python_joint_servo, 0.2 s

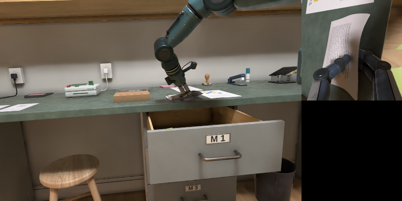R joints -40 -11 70 61 -47 62 -107, 540 327 215, 47 -44 -76, -88 -22 -42, 4, tips 0 -9 123, 10 11 124, -10 9 124. Torso joints 653. Camera -228 532 336, 98 -8 -18, -9 -99 -5
arm.servo_j([-0.706, -0.192, 1.215, 1.073, -0.812, 1.086, -1.873])
arm.gripper.move(0.004)
arm.move_thumb(0.000, -0.009, 0.123)
arm.move_index(0.010, 0.011, 0.124)
arm.move_middle(-0.010, 0.009, 0.124)
torso.move(0.653)

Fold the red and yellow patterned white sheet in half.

arm.servo_j([-0.708, -0.177, 1.229, 1.036, -0.750, 1.100, -1.952])
arm.gripper.move(0.001)
arm.move_thumb(0.000, -0.007, 0.122)
arm.move_index(0.010, 0.008, 0.123)
arm.move_middle(-0.010, 0.009, 0.123)
